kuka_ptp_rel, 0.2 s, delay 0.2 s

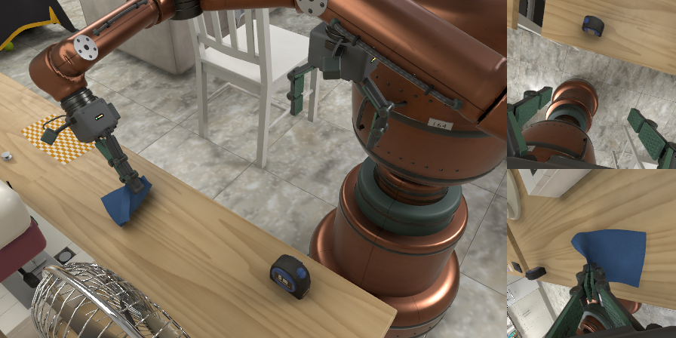R joints 53 76 -37 84 118 -82 17, 638 -400 814, 2 60 -80, -3 -80 -60, 0. L joints 104 29 -58 97 -81 105 -87, 425 -75 984, 0 0 -100, 0 -100 0, 138. Torso joints 257. Camera 971 173 1466, -56 -43 -71, -61 80 -1

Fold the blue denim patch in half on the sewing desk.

R: PTP_REL {A1 1.21, A2 -0.44, A3 -1.06, A4 3.59, A5 -2.61, A6 1.00, A7 4.36}
L: PTP_REL {A1 -0.03, A2 0.06, A3 0.02, A4 0.06, A5 0.01, A6 -0.01, A7 -0.01}
